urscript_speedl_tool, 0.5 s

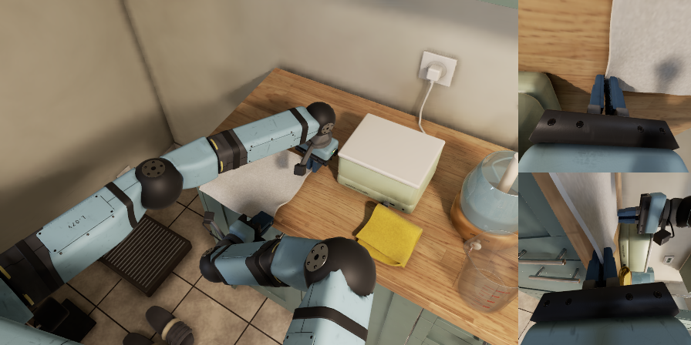R -78 906 584, 60 20 77, 13 -98 16, 3. L 57 896 745, -5 100 5, -78 -7 62, 7. Camera 1775, -8 77 63, 99 10 0

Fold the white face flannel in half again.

speedl(in_tool([0.004, 0.030, -0.004, -0.03, 0.03, -0.33]), a=5) # right
rq_move(255) # right
speedl(in_tool([-0.001, 0.005, -0.029, 0.01, 0.01, 0.00]), a=5) # left
rq_move(255) # left
